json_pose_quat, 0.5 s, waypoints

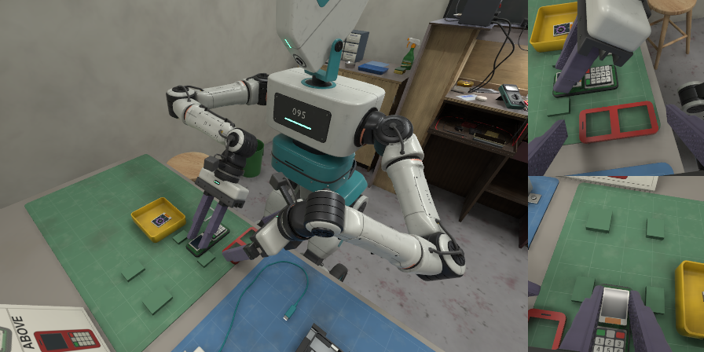R 538 23 29, 61 6 -79, 9 -100 0, 33. L 454 117 47, 5 -64 -77, -100 -7 0, 128. Base. Camera 726 409 538, -58 -54 -61, -70 71 4
{"right": {"position": [0.538, 0.023, 0.029], "rotation": [0.016, -0.945, -0.040, -0.326], "gripper": 0.033}, "left": {"position": [0.454, 0.117, 0.047], "rotation": [0.234, 0.689, -0.639, 0.251], "gripper": 0.128}, "base": [0.000, 0.000, 0.000]}

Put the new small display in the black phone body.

{"right": {"position": [0.538, 0.023, 0.025], "gripper": 0.054}, "left": {"position": [0.454, 0.117, 0.048]}}
